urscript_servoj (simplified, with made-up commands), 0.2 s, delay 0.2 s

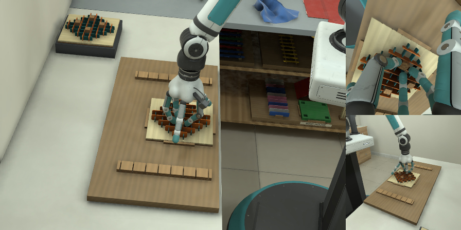R joints -26 38 113 7 26 33, 498 230 67, 3 7 -100, 97 -23 1, 23, tips 0 -20 146, 106 -35 135, 12 16 147, -12 15 146, -111 -36 131. Torso joints 710. Camera 292 1443 1068, 15 -77 -63, -97 -25 7
servoj([-0.4554, 0.6569, 1.9758, 0.1235, 0.4471, 0.5799])
rq_move(218)
set_thumb([0.000, -0.020, 0.146])
set_index([0.106, -0.035, 0.135])
set_middle([0.012, 0.016, 0.147])
set_ring([-0.012, 0.015, 0.146])
set_little([-0.111, -0.036, 0.131])
set_torso([0.710])

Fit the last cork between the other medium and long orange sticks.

servoj([-0.4557, 0.6118, 1.9872, 0.1154, 0.4804, 0.5891])
rq_move(190)
set_thumb([0.000, -0.029, 0.146])
set_index([0.111, -0.036, 0.132])
set_middle([0.018, 0.024, 0.146])
set_ring([-0.018, 0.024, 0.146])
set_little([-0.114, -0.037, 0.129])
